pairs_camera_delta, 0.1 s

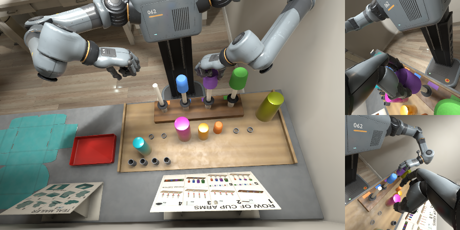R -150 -141 621, 15 43 89, 95 -30 -1, 31, tips 17 14 124, 26 79 125, 6 44 75, -13 41 66. L 155 -164 750, 13 44 89, 90 32 -29, 53, tips 17 -11 124, 27 -81 125, 6 -80 125, -14 -43 56. Base. Camera 948, -14 -43 -89

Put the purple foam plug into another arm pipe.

R: position x=+0 y=+0 z=+0 grip=-1 thumb thumb_x=+0 thumb_y=+0 thumb_z=+0 index index_x=+0 index_y=+0 index_z=+0 middle middle_x=+0 middle_y=-1 middle_z=+0 ring ring_x=+0 ring_y=+0 ring_z=-1 | L: position x=+2 y=+6 z=+13 rotation rx=-0.1 ry=+0.0 rz=+0.0 grip=-15 thumb thumb_x=+3 thumb_y=-33 thumb_z=-7 index index_x=-1 index_y=+17 index_z=-3 middle middle_x=+0 middle_y=+18 middle_z=-5 ring ring_x=+0 ring_y=+0 ring_z=+0 | base forward=+0 left=+0 turn_left=+0.0
